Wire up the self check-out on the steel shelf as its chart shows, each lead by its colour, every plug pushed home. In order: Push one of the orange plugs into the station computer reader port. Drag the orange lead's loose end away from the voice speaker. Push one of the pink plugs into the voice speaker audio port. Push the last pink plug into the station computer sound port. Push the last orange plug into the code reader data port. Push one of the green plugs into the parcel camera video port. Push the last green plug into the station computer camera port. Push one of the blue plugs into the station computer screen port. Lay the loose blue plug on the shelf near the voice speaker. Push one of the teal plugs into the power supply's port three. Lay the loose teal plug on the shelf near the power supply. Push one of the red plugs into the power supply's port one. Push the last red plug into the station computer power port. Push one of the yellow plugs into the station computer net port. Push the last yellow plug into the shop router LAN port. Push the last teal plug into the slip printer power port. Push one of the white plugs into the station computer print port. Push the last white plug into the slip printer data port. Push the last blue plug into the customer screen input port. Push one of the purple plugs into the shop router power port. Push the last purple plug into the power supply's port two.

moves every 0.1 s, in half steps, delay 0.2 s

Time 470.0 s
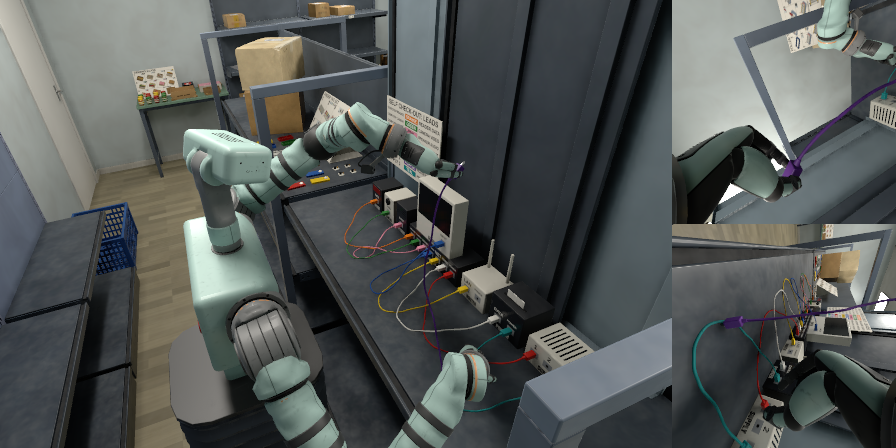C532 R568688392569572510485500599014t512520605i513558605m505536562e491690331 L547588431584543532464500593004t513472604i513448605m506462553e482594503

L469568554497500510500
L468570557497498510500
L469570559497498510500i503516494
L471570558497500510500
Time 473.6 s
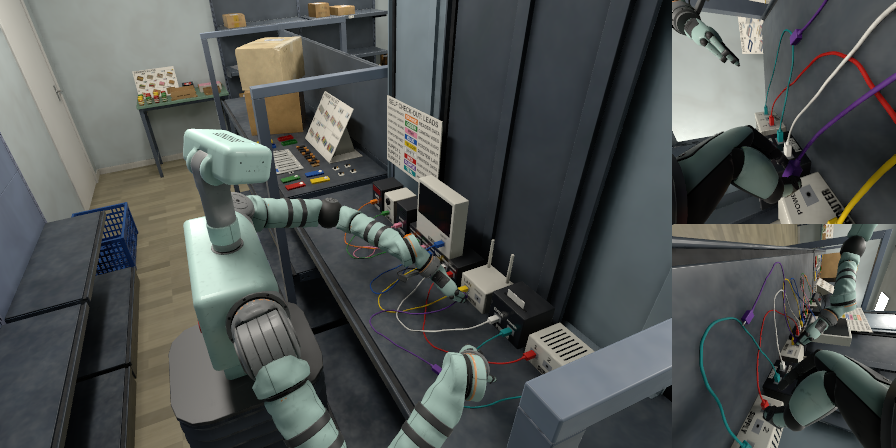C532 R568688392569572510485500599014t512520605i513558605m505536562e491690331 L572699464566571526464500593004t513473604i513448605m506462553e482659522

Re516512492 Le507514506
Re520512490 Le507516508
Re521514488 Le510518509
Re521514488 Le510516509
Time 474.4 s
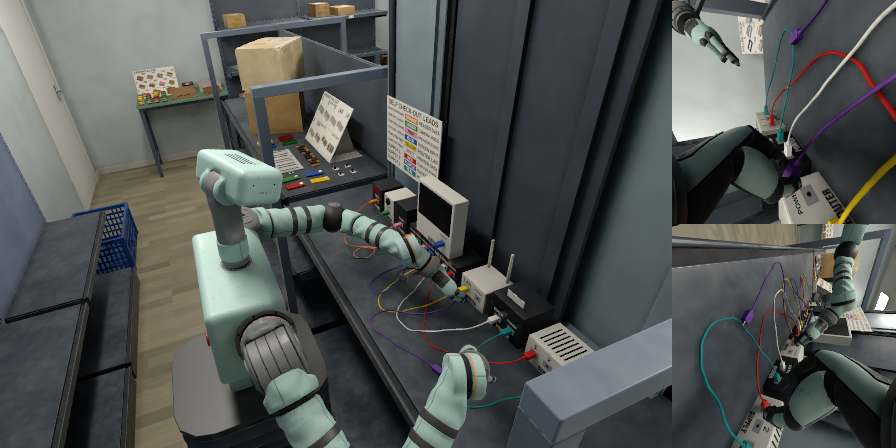C532 R568688392569572510485500599014t512520605i513558605m505536562e498695327 L572699464566571526464500593004t513473604i513448605m506462553e484666525

hold
hold
hold
hold
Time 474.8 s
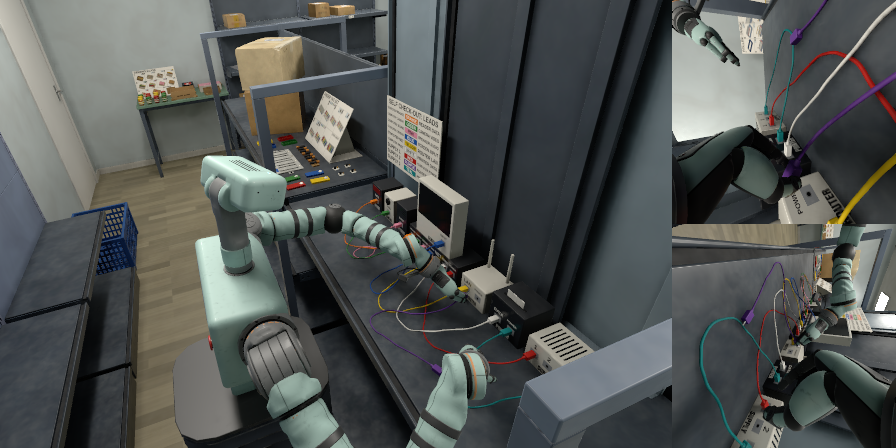C532 R568688392569572510485500599014t512520605i513558605m505536562e499695326 L572699464566571526464500593004t513473604i513448605m506462553e485666526

hold
L499500503498502507500
L499500503495504515500
L500500504490504523500t500494499
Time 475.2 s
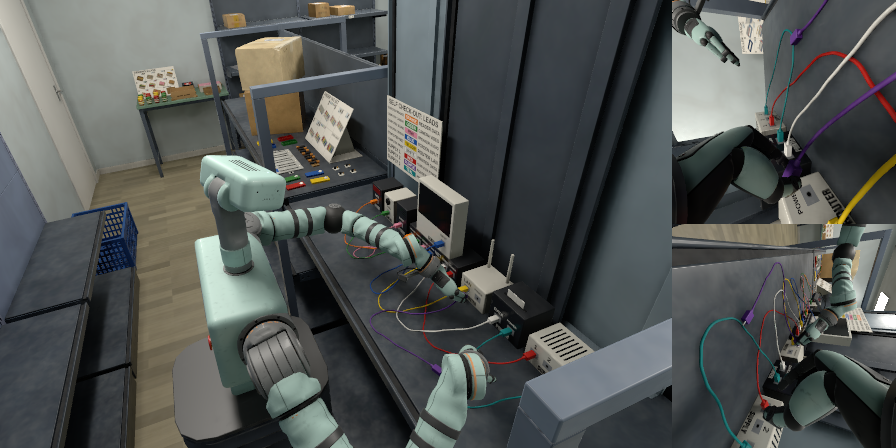C532 R568688392569572510485500599014t512520605i513558605m505536562e499695326 L572699464565572525464500593004t513473604i513448605m506462553e485666526

L502500506487504528500
L502498506487504533500
L500500504487504533500
L499498503488504526500
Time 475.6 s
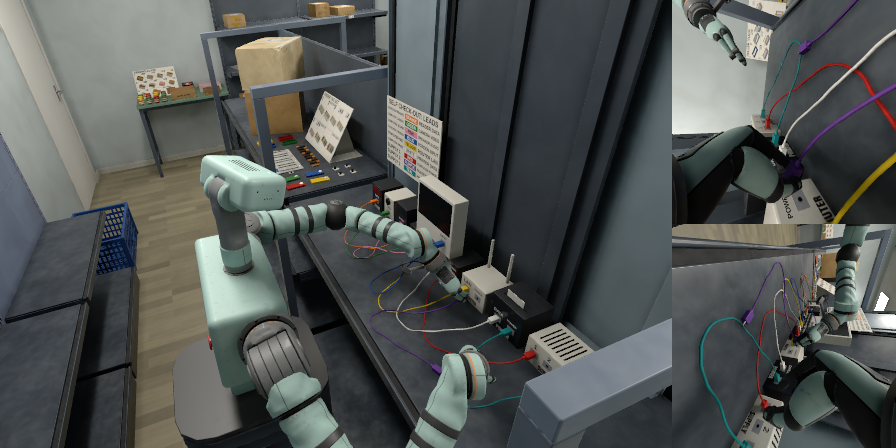C532 R568688392569572510485500599014t512520605i513558605m505536562e499695326 L572700464549586516467501594005t513473604i513449605m506462553e488661523

L499498503492502518500
hold
L496496501499500503500
hold
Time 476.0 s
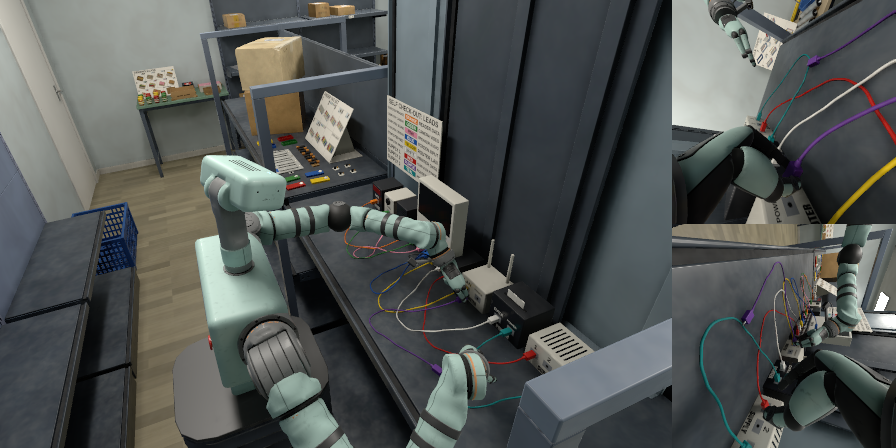C532 R568688392569572510485500599014t512520605i513558605m505536562e499695326 L572700465536593510469502595005t513473604i513449605m506462553e489661520

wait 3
L496498501
L497498503
L497498503
hold
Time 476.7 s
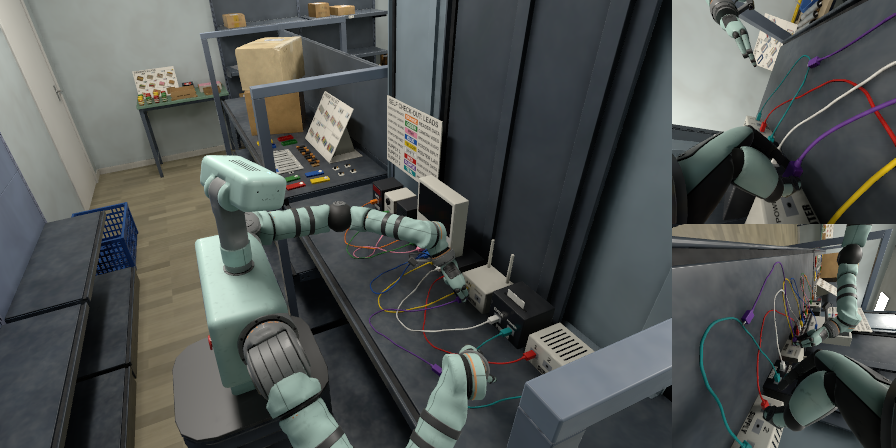C532 R568688392569572510485500599014t512520605i513558605m505536562e499695326 L572700465536593510469502595005t513473604i513449605m506462553e489661519

hold
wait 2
L503506503497500503500
L511516506496498506500
R498496501 L518518508496498506500t500492498i501508498
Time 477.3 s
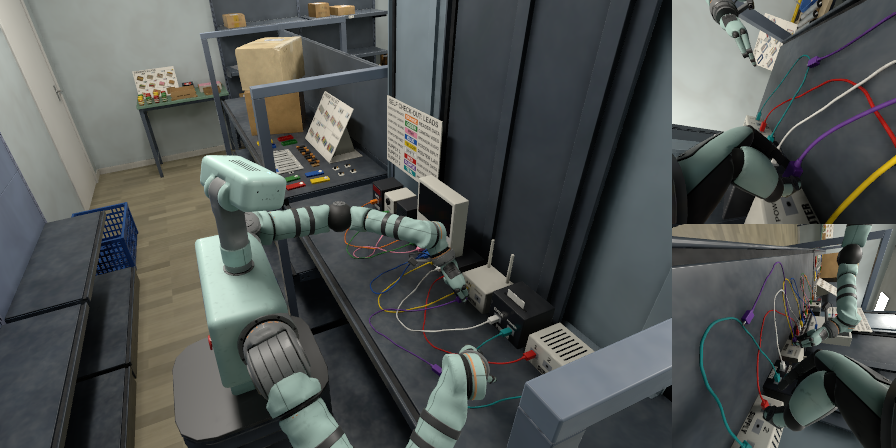C532 R568688392569572510485500599014t512520605i513558605m505536562e499695326 L573701465535593509468502595005t513473604i513449605m506462553e490662519

L521516509496498506500t500490497i501509497
L516510509497498503500t500489496i502511496
L509502507t501487496i502513496
Lt501489496i502511496
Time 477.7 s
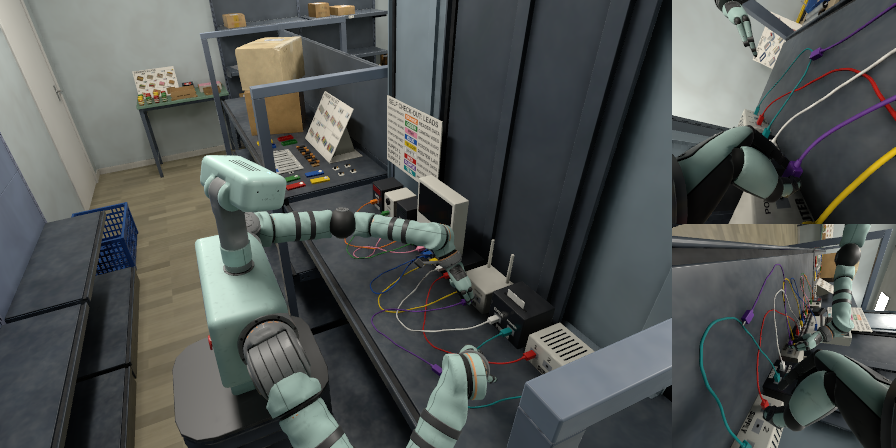C532 R568688392569572510485500599014t512520605i513558605m505536562e499695326 L577705466530595507467504594004t512473604i513449605m506462553e492664513

Lt501493498i501507498
hold
hold
L500498504i501507498
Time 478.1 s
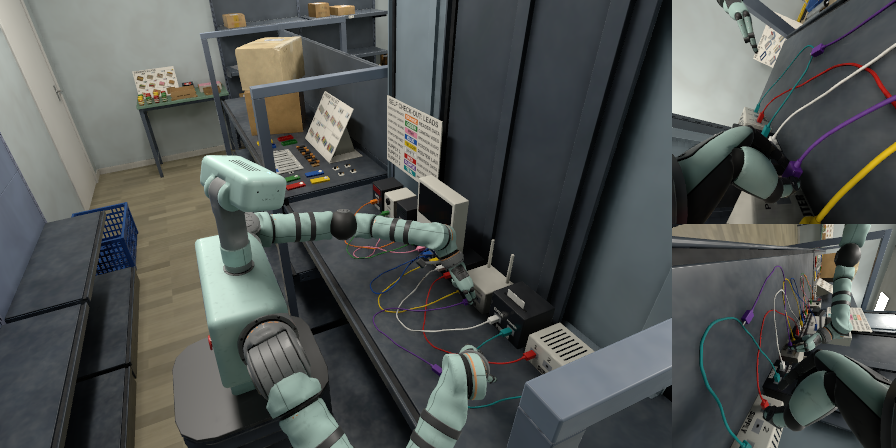C532 R568688392569572510485500599014t512520605i513558605m505536562e499695326 L578705467530595507467504594004t512473604i513449605m506462553e492663512

L504500505
L508498505
L510496505
L508496503
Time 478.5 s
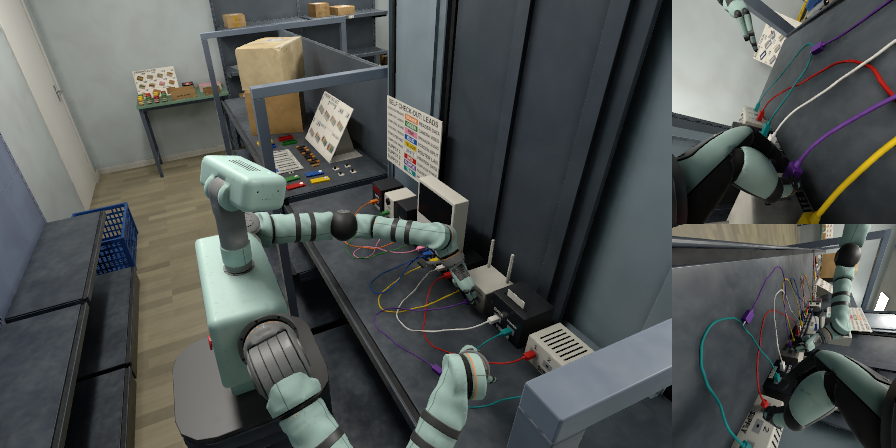C532 R568688392569572510485500599014t512520605i513558605m505536562e499695326 L580706468530595507467504594004t512473604i513449605m506462553e493663510

L504496505
Lt500492498i501508498
L501498504t500490497i502509497
Lt500489496i502511496
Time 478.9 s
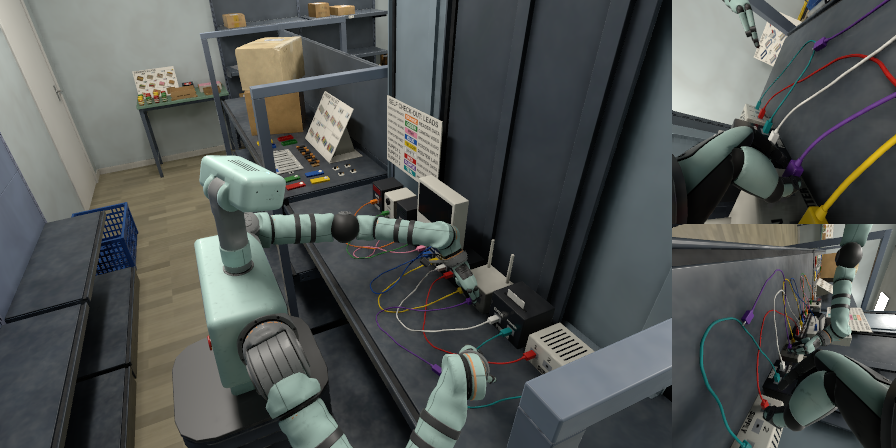C532 R567688392569572510485500599014t512520605i513558605m505536562e499695326 L581706468530595507467504594004t513473604i513449605m506462553e493663507

Lt500487496i502513496
Lt500486495i502514495
Lt500484494i502515494
L499498503503498492500m500500499
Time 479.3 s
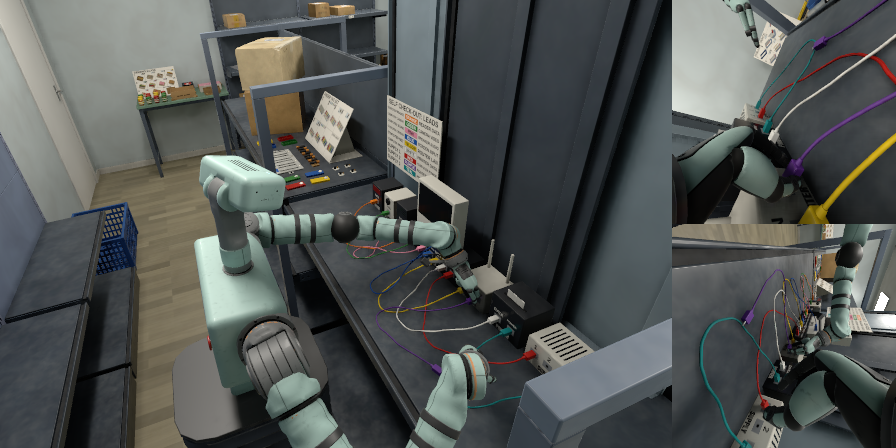C532 R568688392569572510485500599014t512520605i513558605m505536562e499695327 L581706468530595507467504594004t514472604i514449605m506462553e494663507

L496498501505498485500
L494498502507500480500t499485495
L494500502509500477500
L494498502509500477500
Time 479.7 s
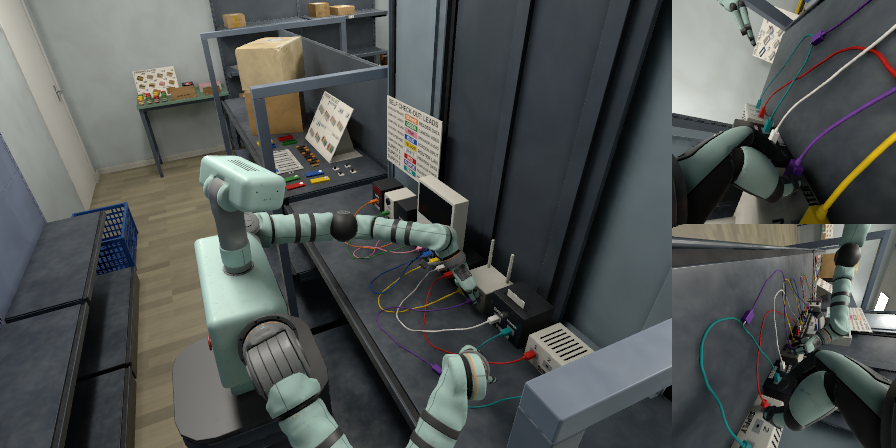C532 R568688392569572510485500599014t512520605i513558605m505536562e499695327 L581706468539591511467503594003t514472604i514449605m506462552e492664512

L496498501508500476500
L496500501508500476500e490502525
L494500502509502477500
L496498501509502479500
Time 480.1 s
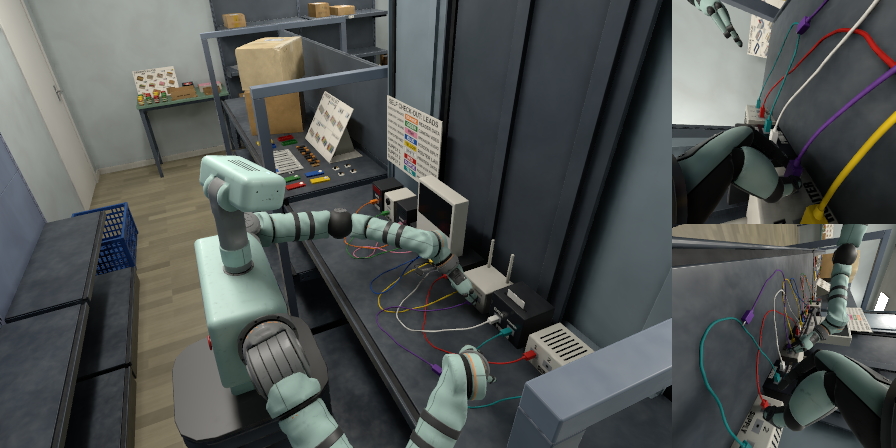C532 R568688392569572510485500599014t512520605i513558605m505536562e499695326 L581706468554582517467503594004t513473604i514450605m506462552e489666519

L496498500506500483500
L496498501502500489500
hold
hold
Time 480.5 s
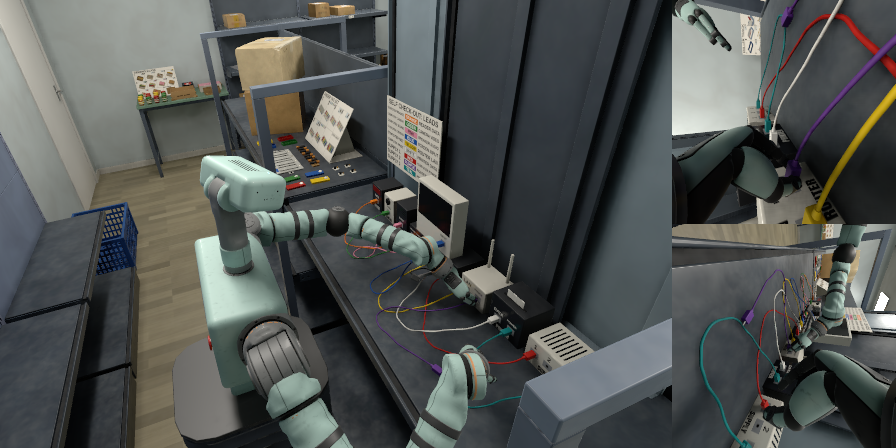C532 R568688392569572510485500599014t512520605i513558605m505536562e499695326 L581707468564574520468502595004t513473604i514450605m506462552e487667522

L498496501t501481493i502517493
Lt502475489i503523489
Li503524489
L499496503t502474489
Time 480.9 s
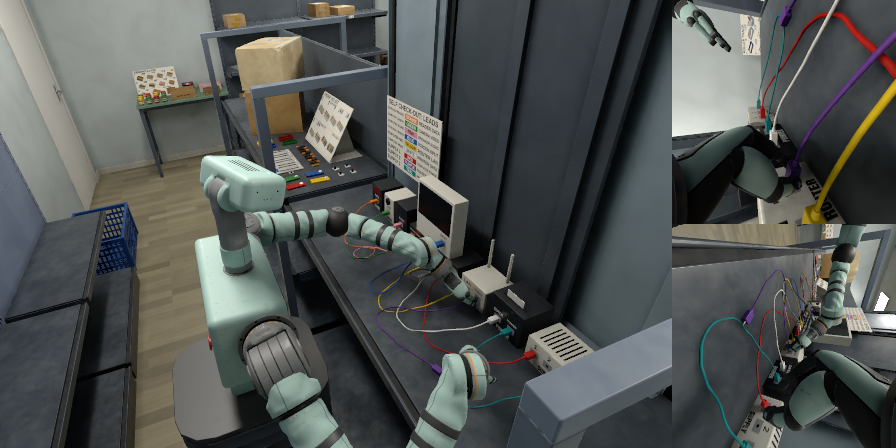C532 R568688392569572510485500599014t512520605i513558605m505536562e499695326 L581707468564574520468503595003t513472604i514450605m506462552e487667522

L504496505
L509494507502502499500i503524488
L514494510t502475489
L515496511499502498500
L512498510
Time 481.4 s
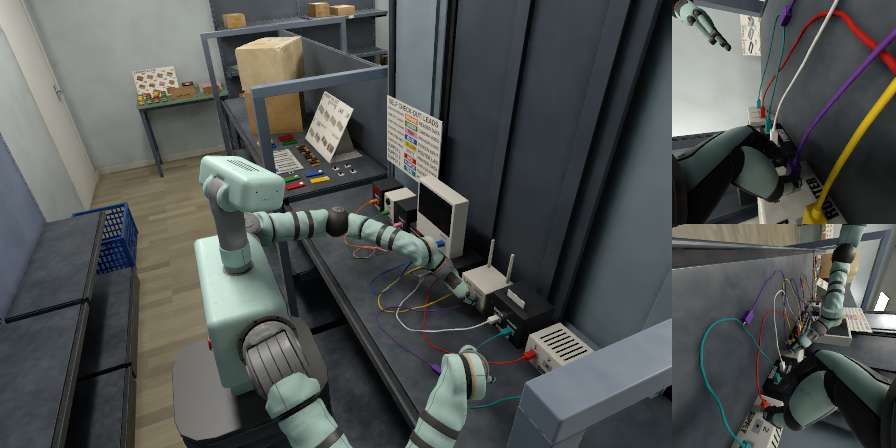C532 R567687392569571510485500599014t512520605i513558605m505536562e499695326 L582706468564574519469502595003t515472604i515450605m506462552e488666520

hold
hold
L503500507t499481493i502519492
L500500504t499494498i500507498
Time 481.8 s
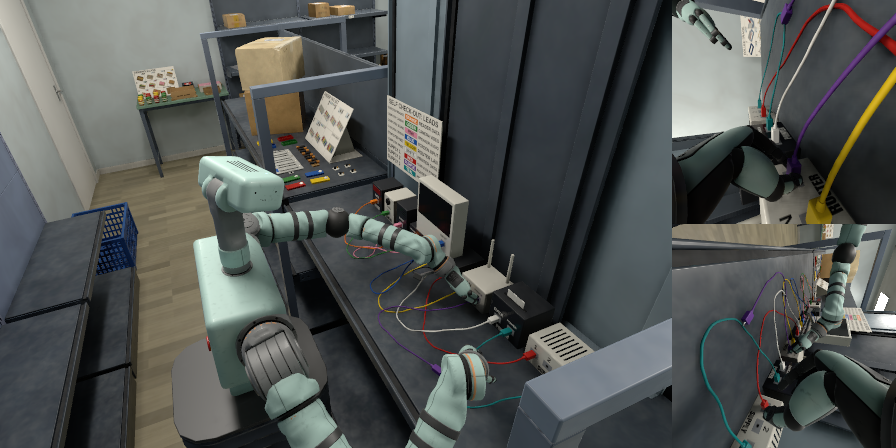C532 R567687392569572510485500599014t512520605i513558605m505536562e500695327 L583706469565574518470503595003t516471604i515449605m506462552e488667520

L500500504t500501500i499500500
L498500505t500502500i498499500
Lt500502500i499499500
Lt500503500i500499499
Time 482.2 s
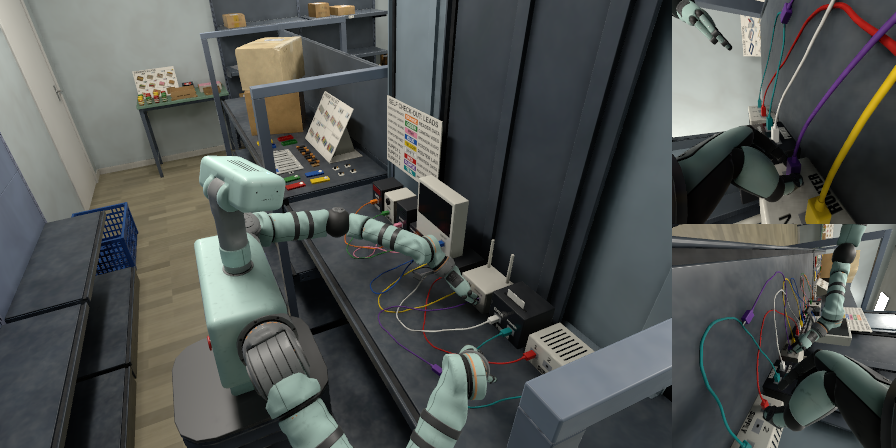C532 R568688392569572510485500599014t512520605i513558605m505536562e500695327 L583706469565574519469503595005t516472604i515446606m506462552e488667521

Lt500506500i500496499m500500502
L494496500t498505500i499496499m500501505
L491494499i498496499m499501507
L489490498t497502500i498499500m499501506
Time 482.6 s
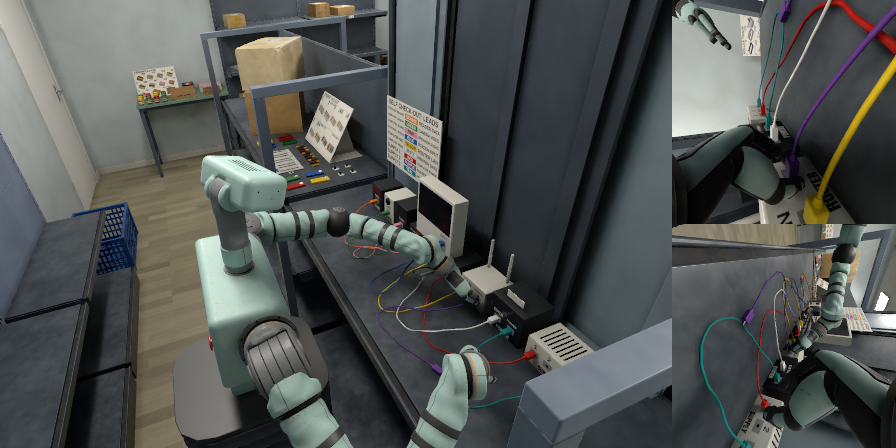C532 R568688392569572510485500599014t512520605i513558605m505536562e499695326 L583706469565574519470503595012t515478604i514442605m506463555e488667521

L481484496m500500505
L473476491501498502500m500500502
L465464488501496502500m500500502
L463456486503494501500m500500502
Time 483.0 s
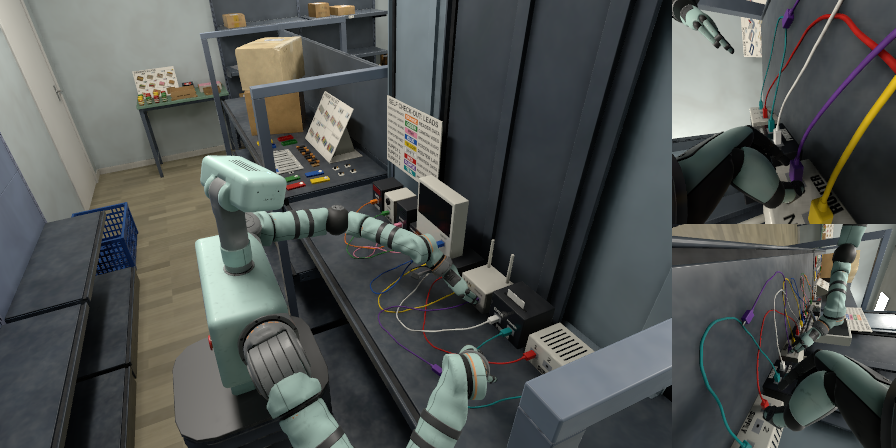C532 R568688392569572510485500599014t512520605i513558605m505536562e499695326 L580703468564574519469502595013t513479604i513442605m505464561e487665523

L467462487503494501500
L477472491503494501500
L488484496
hold
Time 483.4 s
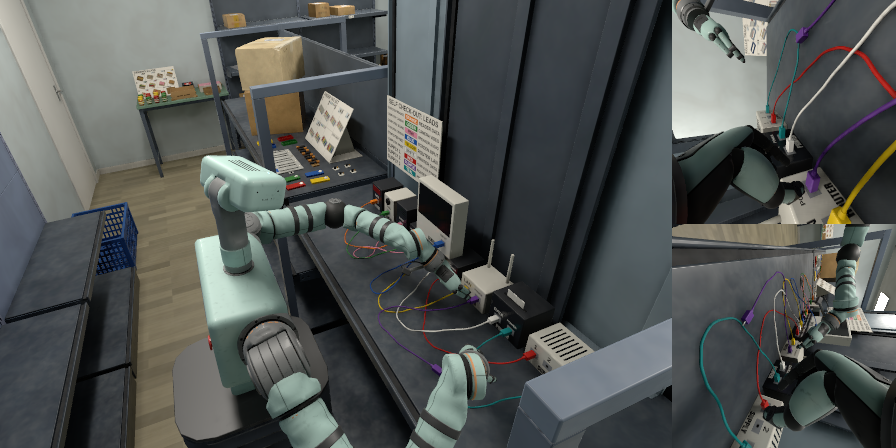C532 R568688392569572510485500599014t512520605i513558605m505536562e499695326 L573696465563574524465500593013t513479604i513442605m505464562e486661526

hold
hold
R496498501
L496498500
Re493498505 Le499492496
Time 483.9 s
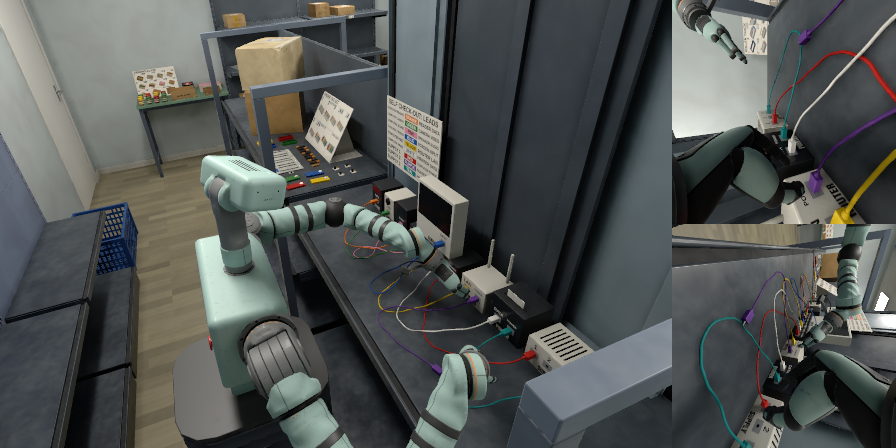C532 R568688392569572510485500599014t512520605i513558605m505536562e499695326 L573695465563574524464500593013t513479604i513442605m505464562e486661526

Re486494509 Le495486493
R496498501e481490512 L496498501e495484491
Re481490512 Le494486489
R496498501e482488513 Le494484489
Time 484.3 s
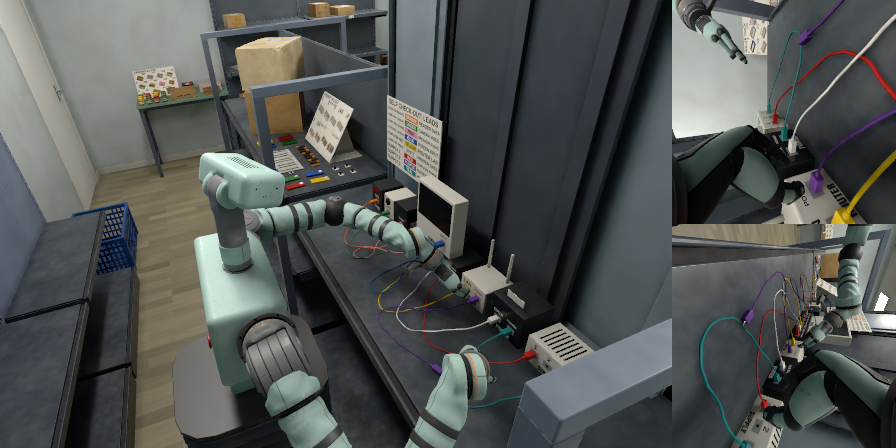C532 R568688392569572510485500599014t512520605i513558605m505536562e497694328 L573695465563574524464500593013t513479604i513442605m505464562e485658525

Re483488513 L498498501e494486489
R498498501e485490510 Le496488491
R498496501e490492508 L496498501e498492494
Re495496504 Le499494498
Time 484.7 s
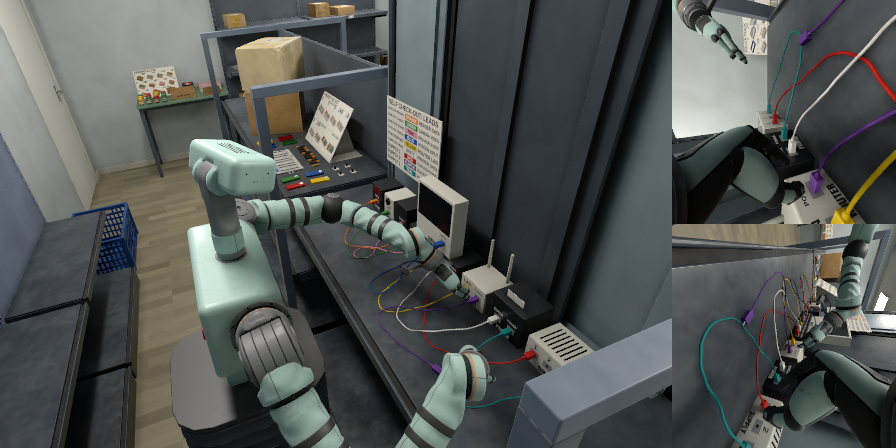C532 R568688392569572510485500599014t512520605i513558605m505536562e493691330 L573695465563574524464500593013t513479604i513442605m505464562e484655523

hold
hold
hold
hold
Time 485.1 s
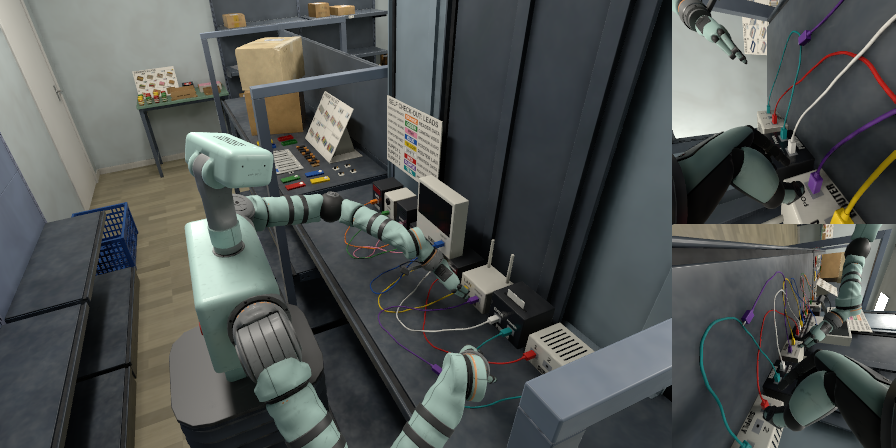C532 R568688392569572510485500599014t512520605i513558605m505536562e492691331 L573696465563574524464500593013t513479604i513442605m505464562e484654523

R493496505500504500500t501498500i500502500 L486492509
R487496511500510500500 L471490520499498498500
R483496522499518498500t500498500 L453488535499496498500
R477498530499526498500 L438484551497494499500
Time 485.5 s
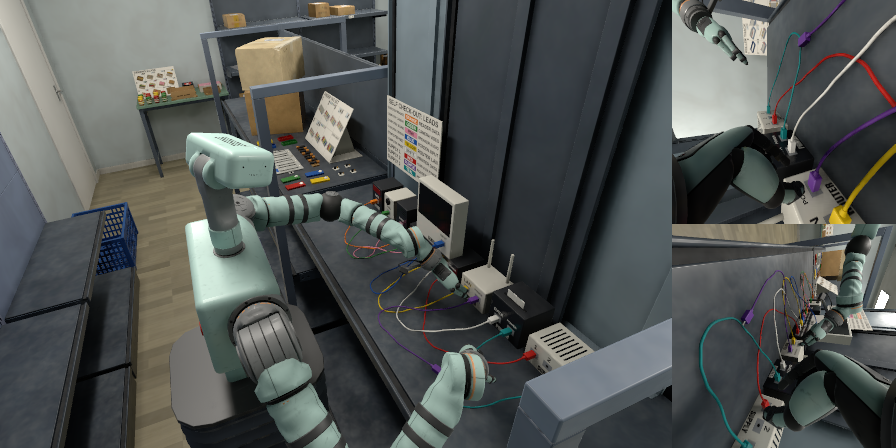C532 R567688393569572508489500599016t513519605i513559605m505536562e492691331 L571695467563574524464500593013t513479604i513442605m505464562e482654526

R472498534500532500500 L429484561500492500500
R470498535500534500500 L425486567500492500500
R473500536499534498500e504528544 L428488570500494500500
R473500536499534498500e505532554 L430488569500492500500
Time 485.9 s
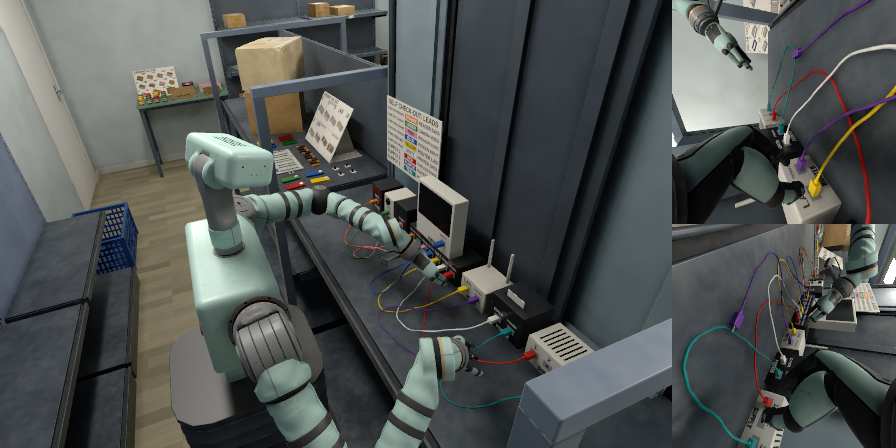C532 R561689400569571489515501599017t513518605i513560605m505536562e492695335 L554692481562573527458501591013t513479604i513442605m505464562e470655541

R472502534502534499500 L430490569502492499500
R474504533500534500500 L430492569500492500500
R474504533499534498500 L433492571500492500500
R472508534499534498500 L435492570500492500500
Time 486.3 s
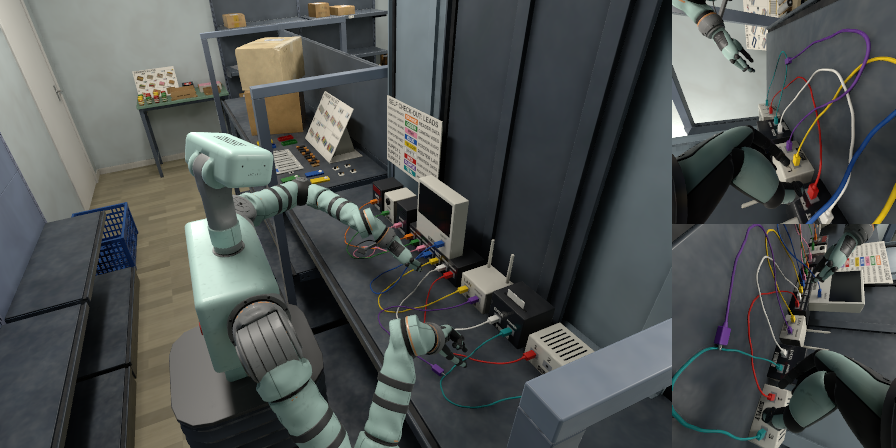C532 R556690406565571474537500593017t513518605i513560605m505536562e493702347 L541690494561573531454501589013t513479604i513442605m505464562e454652553

R474510533500534500500 L435494572502492499500
R475514531500534500500 L433496572503492501500
R475518531500534500500 L435496572501492502500
R475522531498534501500 L437494571500492500500
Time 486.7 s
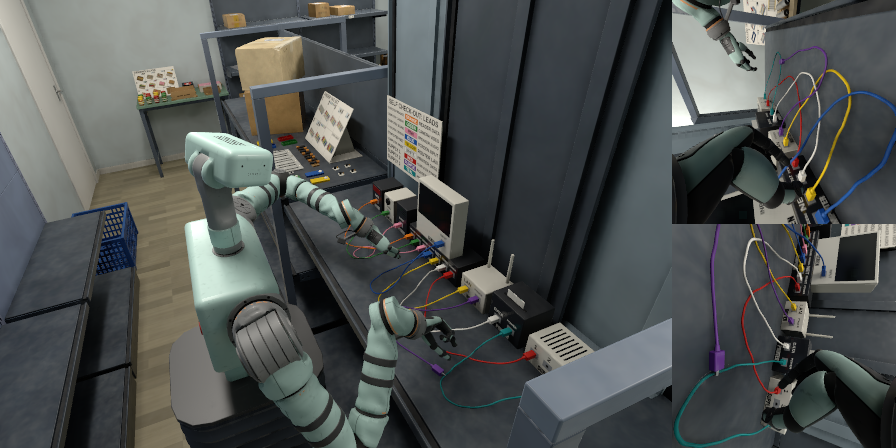C532 R551693413557571458560500580017t513518605i513560605m505536562e490708364 L527689510560572535449501586013t513479604i513442605m505464562e435647561

R475522531497532499500 L440492568500492500500
R478522526499528498500 L444490560502494499500
R484518519500522500500 L456492542502494499500
R489510511500514500500 L473494523
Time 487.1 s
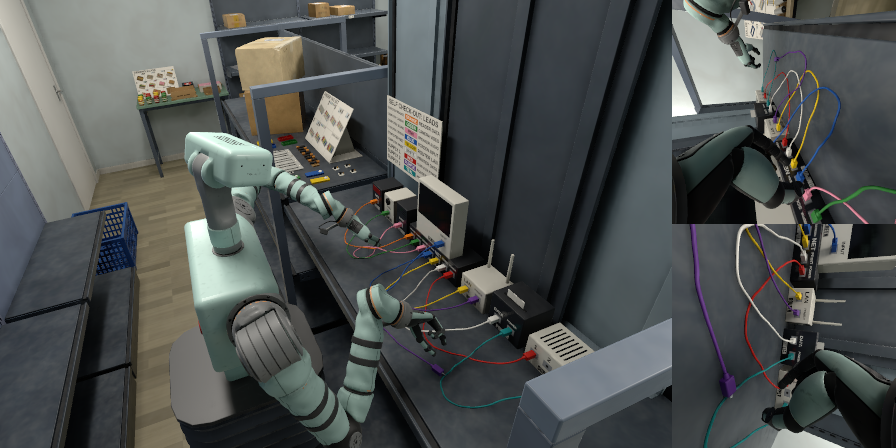C532 R545698420545570445577500563017t513518605i513560605m505536562e485711377 L514688525558572538444501583013t513479604i513442605m505464562e416637564

R494504502 L488496509
hold
L499496498
hold
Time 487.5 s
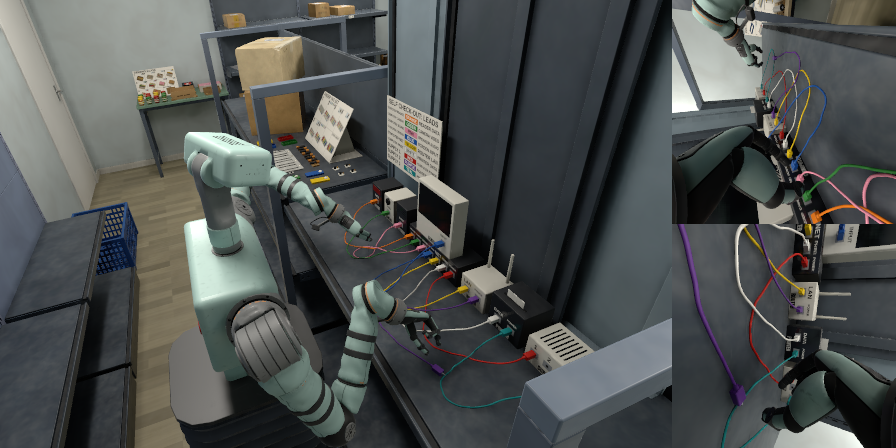C532 R544700422542570442581500558017t513518605i513560605m505536562e483712381 L510688529558572539443501582013t513479604i513442605m505464562e412634563

hold
hold
L498496494
R500498496 L500496494
hold
